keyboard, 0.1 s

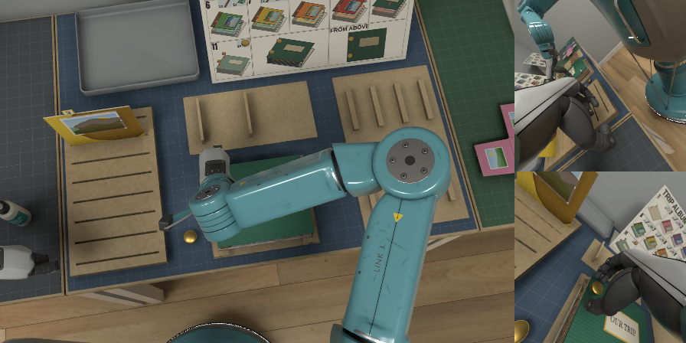R -78 923 267, 0 100 0, -6 0 100, 42, tips 15 17 124, 24 74 125, 6 75 125. L -386 884 93, 0 100 0, -99 0 -15, 23, tips 16 -20 106, 17 -73 107, 6 -44 74. Base. Camera 979, 0 95 30, 100 0 0

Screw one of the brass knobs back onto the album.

R> q10
